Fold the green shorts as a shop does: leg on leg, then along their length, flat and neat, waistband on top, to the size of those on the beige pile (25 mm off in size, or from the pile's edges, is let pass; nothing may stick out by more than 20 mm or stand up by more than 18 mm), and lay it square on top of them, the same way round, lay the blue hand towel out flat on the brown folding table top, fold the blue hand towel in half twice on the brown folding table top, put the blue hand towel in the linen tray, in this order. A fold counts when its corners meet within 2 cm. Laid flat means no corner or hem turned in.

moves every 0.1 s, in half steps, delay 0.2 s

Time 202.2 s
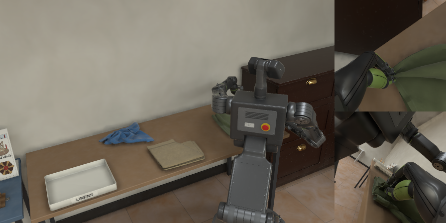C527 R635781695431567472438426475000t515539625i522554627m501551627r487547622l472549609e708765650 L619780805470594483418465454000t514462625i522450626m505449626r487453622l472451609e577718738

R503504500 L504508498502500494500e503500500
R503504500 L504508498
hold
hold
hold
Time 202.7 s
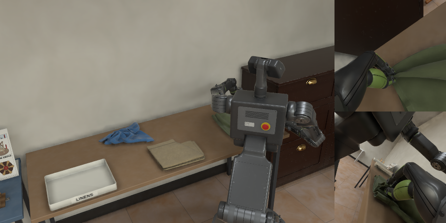C527 R635783696431567471438426475000t515539625i522554627m501551627r487547622l472549609e707764651 L620783805473595485417469454000t514462625i522450626m505449626r487453622l472451609e575719738

hold
R501500498 L500498497
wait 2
Rt503527488i497482493m503492495r500504501l499504500 Lt505471487i498513494m499506496r500497500l500497500
Rt501508496i498497498m503504498r500511501l499512501 Lt503491495i499499498m499494498r500489501l499488501
Rt500490499i499508499m502511498r499522502l500518500 Lt502509499i499487501m499491498r500485501l499482501
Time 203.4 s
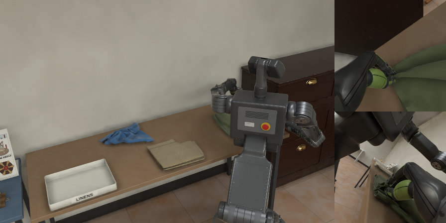C527 R635783696431567471438426475000t515539625i522554627m501551627r487547622l472549609e707764651 L620783805473595485417469454000t514462625i522450626m505449626r487453622l472451609e575720738

Rt500486500i501512499m501512500r500515500 Lt502514500i498484501m500486500r500484500l500483500
Rt500484500i501514498m501514499r501509499l501507499 Lt502517501i498484500m500487501l501491499
Rt500488500i500508499m501507500r501503498l501505500 Lt500508500i499492499m500492501r500494499l501496499
Rt500491500i500502500r500502499l500503500 Li499498499m500498500
Lt499499500i500501500
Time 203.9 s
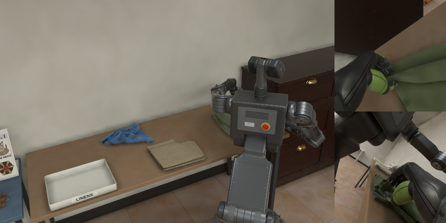C527 R635783696431567471438426475022t515529624i521566626m503565626r487566622l472567609e707764651 L620783805473595485417469454023t516472624i521434626m504435625r487435622l472432610e575720738

Rt500501500r500497500l500497500
Rt501510499i500497499m500498499l500497500
Rt501517497i499493498m500496499
Rt501516496
Rt501508498i500496499r500498500l500498500
Rt500499501i500499500m500499500r500497500l500497500
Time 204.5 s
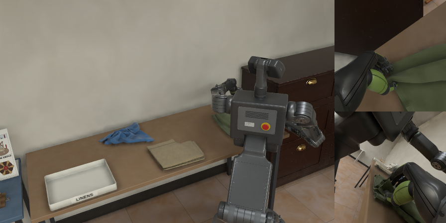C527 R635783696431567471438426475021t515531623i521567625m504567625r488565621l472567609e707764651 L620783805473595485417469454027t515474624i521432626m504433625r487432621l472431609e575720738

Rt500495503i500501501r500497500
Rt499494503i500502501m500500501l500498500
Rt500495502r500498500l500498500
Rm500499501r500498500l500498500 L498498496
Rr500497500l500498500
Rt500498500
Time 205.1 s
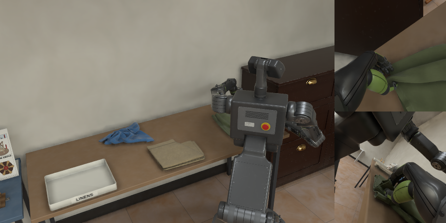C527 R635783696431567471438426475013t515536623i521564625m504564625r488561621l472563609e707764651 L620783805473595485417469454027t515474624i521432626m504433625r487432621l472431609e575720738

hold
Rt499498501
L503496497501500498500
R503498500501500498500 L506496499504500495500
R509496502503500497500l500499500 L509496502506500489500
R512494504502500494500m500499500 L515496504509500486500
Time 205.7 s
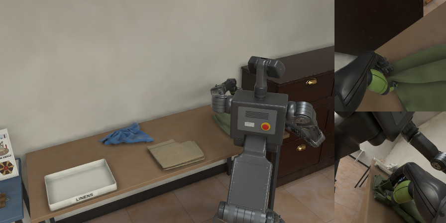C527 R635783696431567471438426475015t515533624i521564625m504563625r488558621l472561609e707764651 L620783805474595485417470453027t515474624i521432626m504433625r487432621l472431609e574720738

R516494505502500494500 L519494505510500482500
R521494506502500494500 L522494508511500480500
R525492507503500493500r500499500e509494505 L524492509511500480500
R526488509505500491500 L528488510511500480500
R527484511506500489500 L528482510511500480500
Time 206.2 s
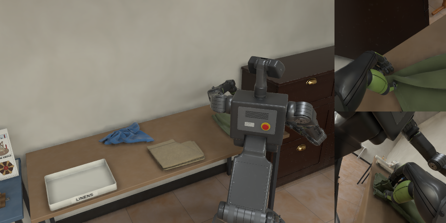C527 R640782698435571473434430473015t515533624i521564625m504562625r488558621l472560609e710762652 L625783807488599494413487452027t515474624i521432626m504433625r487432621l472431609e569722738

R527480511504500488500t500496500i500501501m500503500r500505500l500504500 L526476509511500483500
R525476510504500488500t500493500i500504501m500505500r500509500l500508500 L521472506510500485500
R522472508506500487500t500494500r500509500l500508500 L510468500509500486500
R518464507508500484500i500502500l500506500 L503462493506500489500
R513454503508500481500 L505452484503500493500
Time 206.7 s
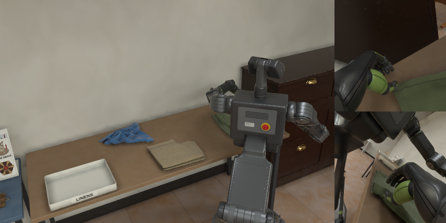C527 R647778701443579477427438470023t515528624i521566626m504566625r488564621l472566609e714758654 L633777811505600503413505451027t515474624i521432626m504433625r487432621l472431609e567725737

R510446503507500482500r500501500 L509444476502500494500
R509444502507500485500 L506442471502500494500e465480502
R506448499506500487500 L504446470
R504456498504500488500 L500454474503500497500
R504468498503500493500 L499468479
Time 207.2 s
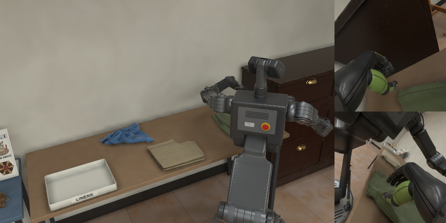C527 R651765703456588482418453466026t515526624i521567626m504567625r488568621l472570609e720750657 L634764806511599506413513452027t515474624i521432626m504433625r487432621l472431609e557722737

R503482500 L499482489
hold
hold
hold
hold
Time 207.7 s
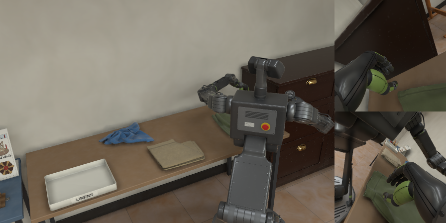C527 R652760703461591484416458466026t515526624i521567626m504567625r488568621l472570609e722746659 L634759803512599507414514452027t515474624i521432626m504433625r487432621l472431609e552720737

hold
L500498497 B499498504
B497494514
B494489525
R502498494 B491484536
B489480545
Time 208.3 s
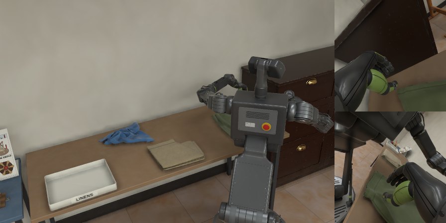C527 R651760703461590483417457463026t515526624i521567626m504567625r488568621l472570609e722746660 L630759802512599507415514449027t515474624i521432626m504433625r487432621l472431609e551720735

B487476555
B485473563
B484470569
B484467574
B483466576
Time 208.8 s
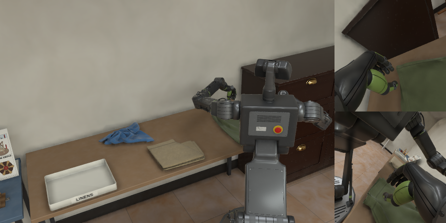C527 R645760698465590475426457448026t515526624i521567626m504567625r488568621l472570609e723746669 L606759791510599510427514433027t515474624i521432626m504433625r487432621l472431609e542720712

B483466577
B483466578
B483467575
B484469571
B485471565
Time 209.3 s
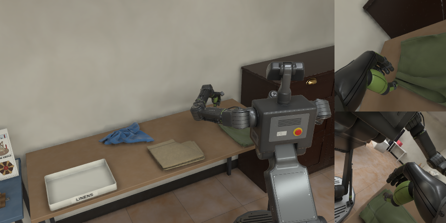C527 R640760690474590466445457429026t515526624i521567626m504567625r488568621l472570609e722746685 L574759767507599512449514415027t515474624i521432626m504433625r487432621l472431609e536720674

B486474559
B488478551
B491482541
B493487531
B495492520
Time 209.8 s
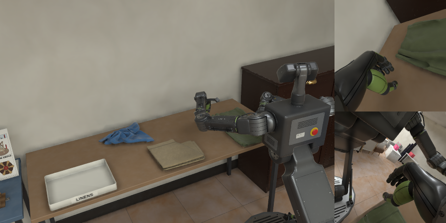C527 R637760682482590461462457418026t515526624i521567626m504567625r488568621l472570609e718746697 L556759743504599513470514406027t515474624i521432626m504433625r487432621l472431609e540720642

hold
hold
hold
hold
hold
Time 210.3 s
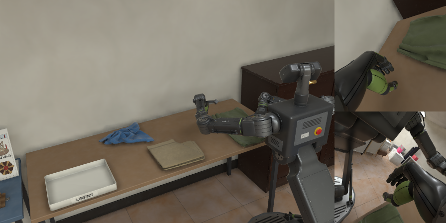C527 R636760681484590461466457416026t515526624i521567626m504567625r488568621l472570609e716746700 L553759738503599514474514404027t515474624i521432626m504433625r487432621l472431609e543720634

hold
hold
R498496496500500503500
R492492494497502507500
R485488490494506513500e503506497
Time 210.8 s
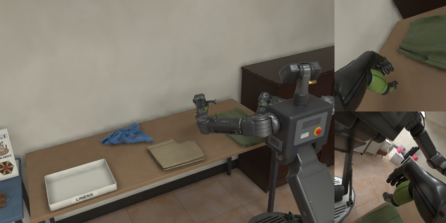C527 R636760681484590461466457416026t515526624i521567626m504567625r488568621l472570609e716746700 L553759738503599514474514404027t515474624i521432626m504433625r487432621l472431609e542720633

R479484485492508519500
R474478481490510525500e506508492
R468470479487512528500
R465464482485516531500e509512489
R461458484484518536500e512512489
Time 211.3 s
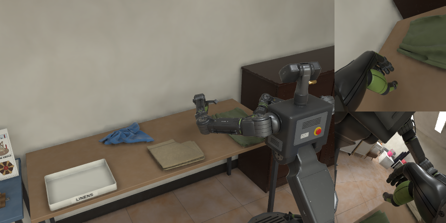C527 R629756677466583456469446422026t515526624i521567626m504567625r488568621l472570609e718748698 L553759738503599514474514404027t515474624i521432626m504433625r487432621l472431609e542720633

R460450488483524537500e513514487
R461442494481528539500e514520483
R463438501478532539500e516520480
R466438511477536538500e518520478
R471438523477542535500e519522477
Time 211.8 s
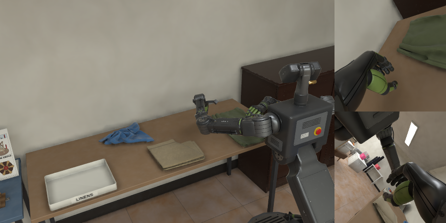C527 R617741675432558456476425439026t515526624i521567626m504567625r488568621l472570609e721752695 L553759738503599513474514404027t515474624i521432626m504433625r487432621l472431609e542720633

R478440534476546532500e519522474
R485446544474550528500e520522472
R493458553474552523500e521522471
R499470561473554514500
R507484565474554507500e520520470
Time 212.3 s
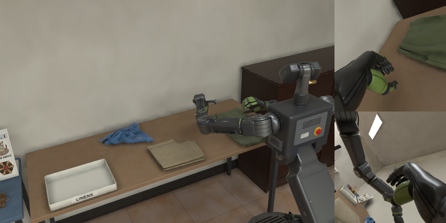C527 R609725684405526482481408467026t515526624i521567626m504567625r488568621l472570609e726757689 L553759738503599514474514404027t515474624i521432626m504433625r487432621l472431609e542720633

R515502564472552500500
R522520562472550493500
R527534555473548486500e521514471
R532546549474546479500e520512472
R537560537473540473500e518512471
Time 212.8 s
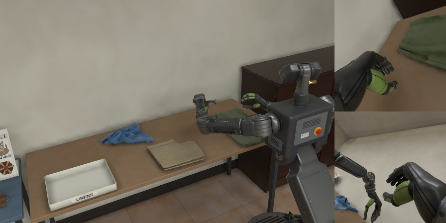C527 R612725704406527522473404503026t515526624i521567626m504567625r488568621l472570609e732761681 L553759738503599514474514404027t515474624i521432626m504433625r487432621l472431609e542720634

R538568526474534469500e517510473
R543570514475530467500e517508475
R544570503477524465500e518506478
R543570494478518464500e516506480
R544566487481514464500e512504482
